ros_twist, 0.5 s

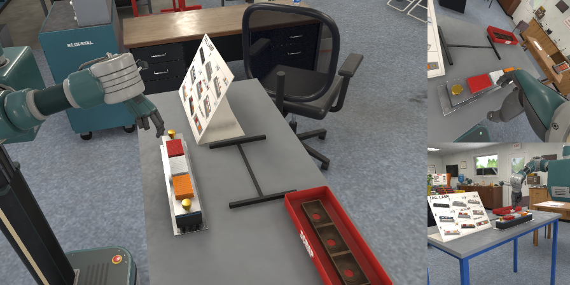R 408 63 162, 1 1 -100, 69 -72 0, 70, tips 15 4 125, 24 89 125, 7 89 125, -9 40 66, -22 39 59. Base. Camera 548 -891 828, 5 78 -62, 99 -11 -5

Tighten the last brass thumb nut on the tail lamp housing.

twist: {linear: {x: -0.001, y: -0.002, z: 0.002}, angular: {x: 0.00, y: 0.00, z: 0.02}}
gripper: {position: 0.070}
thumb: {thumb_x: 0.000, thumb_y: 0.000, thumb_z: 0.000}
index: {index_x: 0.000, index_y: 0.000, index_z: 0.000}
middle: {middle_x: 0.000, middle_y: 0.000, middle_z: 0.000}
ring: {ring_x: 0.000, ring_y: 0.000, ring_z: 0.000}
little: {little_x: 0.000, little_y: 0.000, little_z: 0.000}
cmd_vel: {linear: {x: 0.000, y: 0.000}, angular: {z: 0.000}}
